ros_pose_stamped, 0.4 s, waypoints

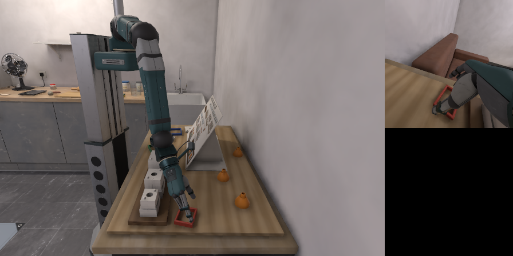R 513 -455 68, 48 7 -87, 16 -99 1, 58, tips 15 -3 125, 15 97 126, 6 44 74. Base. Camera 626 -952 528, -21 91 -36, 97 24 2
pose: {position: {x: 0.5127, y: -0.4549, z: 0.0677}, orientation: {x: -0.965, y: -0.080, z: -0.251, w: 0.015}}
gripper: {position: 0.0584}
thumb: {thumb_x: 0.0153, thumb_y: -0.0033, thumb_z: 0.1246}
index: {index_x: 0.0151, index_y: 0.0967, index_z: 0.1258}
middle: {middle_x: 0.0062, middle_y: 0.0436, middle_z: 0.0738}
base: {forward: 0.0000, left: 0.0000, turn_left: 0.000}

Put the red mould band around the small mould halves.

pose: {position: {x: 0.5121, y: -0.4555, z: 0.0317}, orientation: {x: -0.963, y: -0.070, z: -0.258, w: 0.018}}
gripper: {position: 0.0587}
thumb: {thumb_x: 0.0145, thumb_y: -0.0038, thumb_z: 0.1245}
index: {index_x: 0.0152, index_y: 0.0969, index_z: 0.1258}
middle: {middle_x: 0.0063, middle_y: 0.0437, middle_z: 0.0733}
